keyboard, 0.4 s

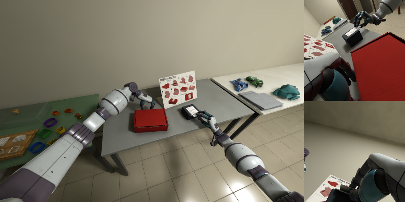R 387 656 547, -62 14 77, -5 -99 14, 0, tips 21 51 152, 29 67 154, 5 68 154. L -41 662 629, 1 100 -4, -98 0 -19, 47, tips 21 -24 153, 29 -92 155, 6 -92 155. Base. Head 0 42. Camera 1518, 0 67 74, 100 0 0

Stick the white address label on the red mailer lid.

R> r10 k3 l1
